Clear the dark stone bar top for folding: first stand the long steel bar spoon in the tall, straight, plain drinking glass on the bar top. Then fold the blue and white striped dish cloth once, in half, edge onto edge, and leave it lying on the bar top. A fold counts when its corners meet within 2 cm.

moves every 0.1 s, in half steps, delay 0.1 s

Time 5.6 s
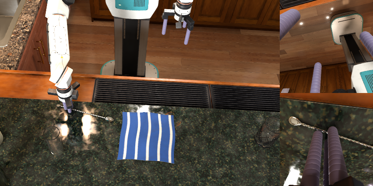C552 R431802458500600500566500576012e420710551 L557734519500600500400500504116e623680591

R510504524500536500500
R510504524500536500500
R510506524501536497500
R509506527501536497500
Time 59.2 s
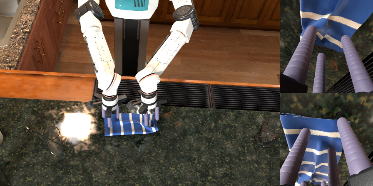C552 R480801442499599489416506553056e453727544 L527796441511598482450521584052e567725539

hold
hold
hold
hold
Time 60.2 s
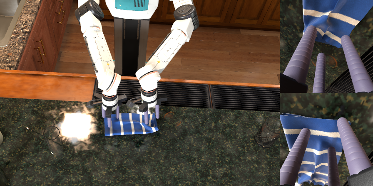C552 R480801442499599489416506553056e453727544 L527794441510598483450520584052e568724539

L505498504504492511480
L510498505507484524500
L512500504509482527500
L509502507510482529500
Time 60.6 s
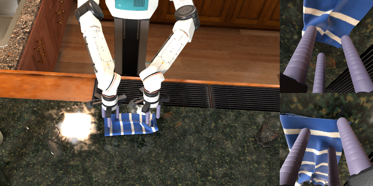C552 R480801442500599489416506553056e453727544 L528793441503599486444513581051e570725539

L504506507510482529500
L501506506509482527500
L499512505508482525500
L499518505507484524500
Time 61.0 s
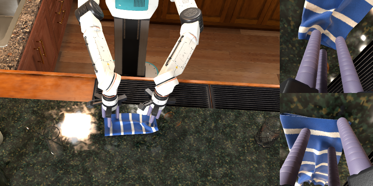C552 R480801442499599489416506553056e453727544 L529795442485599492433496574032e575729539

L498524504504492514500
L500526504
L499520505500500500500
L499510505
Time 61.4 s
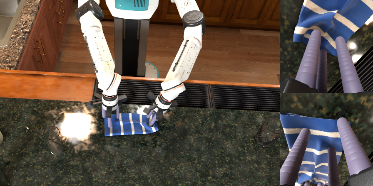C552 R481801442499599489415506553056e453727544 L529800442473596495428483568032e578733539

hold
hold
L497506507500506500506
L496506509497510499511
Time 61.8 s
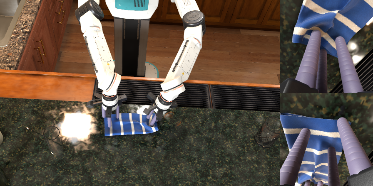C552 R481801442499599489416506553056e453727544 L529801442473596494428484567032e578733539

L496504512497512499500
L500506512500512500506
L497506511502510499500
L497506511502508499500
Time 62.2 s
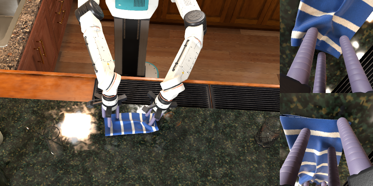C552 R480801442500599489416506553056e453727544 L528801443472596495434485573048e580733539

L496506509500506500500
hold
hold
L499506505
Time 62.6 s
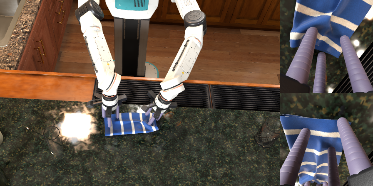C552 R480801442499599489416506553056e453727544 L528801444472596496437485576048e580733539

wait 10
L499498505e490514499
L499486505
L499466505
L495450508
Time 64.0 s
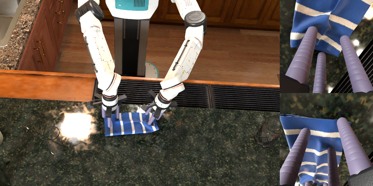C552 R481801442499599489416506553056e453727544 L528799444472596497437484576048e580733539

L497464507
L499488505
hold
hold
L495504508493506504482
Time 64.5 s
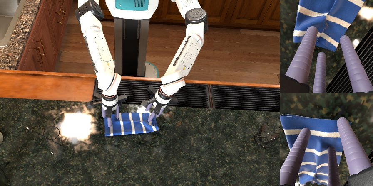C552 R481801442499599489416506553056e453727544 L528793444472596496437485576048e580730540

L490512511486512508500
L492518510487514510500
L492520507491510508500
L494522506494506506500
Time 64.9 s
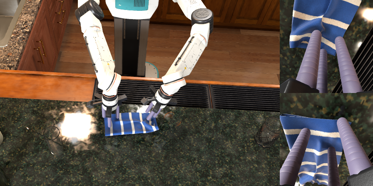C552 R481801442499599489416506553056e453727544 L526797446466594491444487582030e588731541

L496520505
L499512503
L499506503500500500508
L498502501
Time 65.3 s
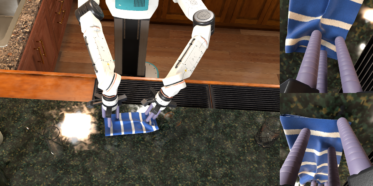C552 R481801442499599489416506553056e453727544 L526800446464593491446488583030e590733542

L495502496502500499526
L494500490
L494502490503500498523
L493502488
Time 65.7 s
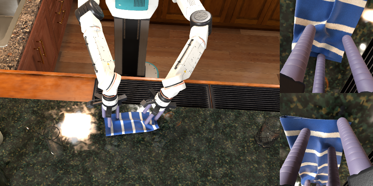C552 R481801442499599489416506553056e453727544 L525800444465593492446487583061e587733541

L492504486502500499520
L492502484
L493502485500500500512
L493502488500500500500
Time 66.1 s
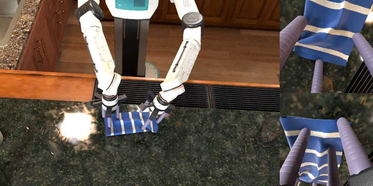C552 R481801442500599489416506553056e453727544 L523799440465593494446485583097e577735539

L495502491
L495502496
hold
hold
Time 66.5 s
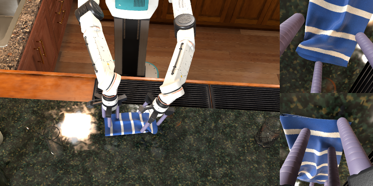C552 R481801442500599489416506553056e453727544 L522799438465593495446484582101e568737538

hold
R497482507 L500484507
R496462509 L501462509
R494442517 L508442516499500498500
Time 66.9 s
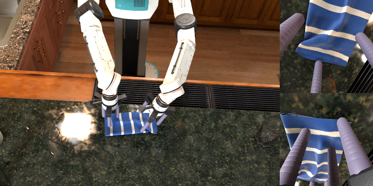C552 R480799442499599489416506553056e453726544 L522797438465593495446484583101e569736538

R491430528500500500518e490448511 L515430528501500495504
R489426539504500500500 L525428541502500485500e526464508
R485432549509500499540 L534434549504500476511
R482442555509500499534 L542444554505500474500
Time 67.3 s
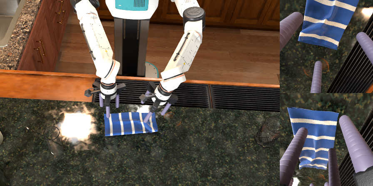C552 R479784448500600491416505553078e449712547 L527782444473596495445488582110e577727539

R478452560509500499521 L544452562506500471503
R477460563509500499500 L546460565505500474500
R480468563509500499500 L548468564505502478500
R480476561507500500503 L546476561507500484500e537480520
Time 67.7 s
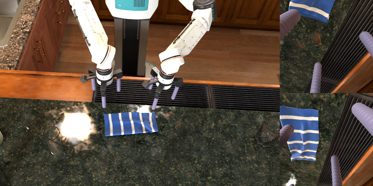C552 R475775459500600495415502553113e440697554 L535773455490599497443497582115e588715544

R482482555507500500500 L541482557505500490500e542490519
R483486550 L538486552503500493500
R485490544 L531490544502500496500
R490494527 L516494527
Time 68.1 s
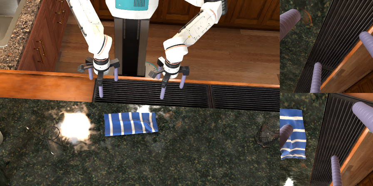C552 R471771472500600499416500554116e432688560 L546769468499600499443500582115e600710550

hold
L498500501502500499500
hold
hold
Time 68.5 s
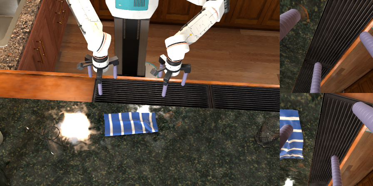C552 R470771474500600500416500554116e430686562 L547769470500600500443500582115e603709552

hold
R499496505 L500494504
hold
hold
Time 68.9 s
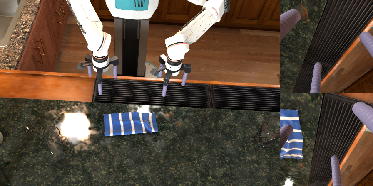C552 R471770474500600500416500554116e430686562 L547768470500600500443500582115e603708552

hold
hold
hold
hold
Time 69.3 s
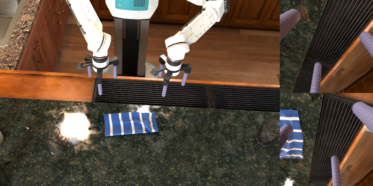C552 R470771474500600500416500554116e430686562 L547768470500600500443500582115e603709552

hold
hold
hold
hold
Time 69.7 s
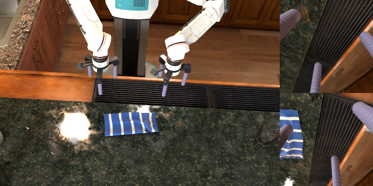C552 R470771474500600500416500554116e430686562 L547768470500600500443500582115e603708552

hold
hold
hold
hold
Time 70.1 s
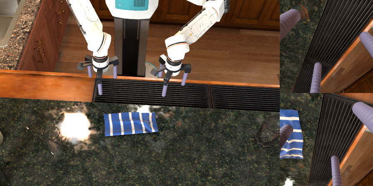C552 R470771474500600500416500554116e430686562 L547768470500600500443500582115e603708552

done
